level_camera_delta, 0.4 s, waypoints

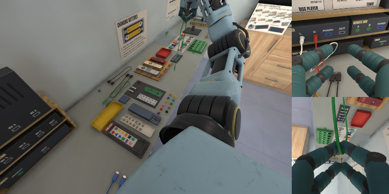R 215 187 731, 19 78 60, -96 0 29, 0, tips 18 -5 132, 19 6 133, -19 5 132, -19 -5 132. L -503 419 -239, -66 31 68, 72 0 70, 20, tips 19 18 131, 19 -18 131, -19 -18 131, -19 19 131. Base. Head -54 49. Camera 1427, 0 75 66, 100 0 0

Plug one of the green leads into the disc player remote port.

R496475496501498499500t500513493i500479488m500481489r500519489 L500500500500500500501t500499500i500500500m500500500r500500500 B500500500
